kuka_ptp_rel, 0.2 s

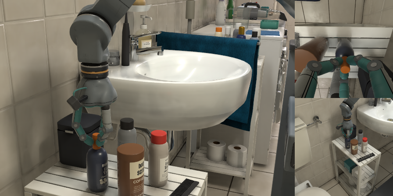R joints 72 47 94 -12 45 36, 226 -514 789, 0 -1 -100, -49 -87 1, 10, tips 0 -10 145, 13 7 145, -12 8 146. Torso joints 455. Camera 884 -137 1125, -89 -34 -30, -36 93 1

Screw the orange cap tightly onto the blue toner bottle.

PTP_REL {A1 -0.07, A2 0.12, A3 -0.09, A4 -0.03, A5 -0.08, A6 21.07}
GRIP(0.0)
SET_middle({middle_x -0.6, middle_y -1.2, middle_z 0.0})
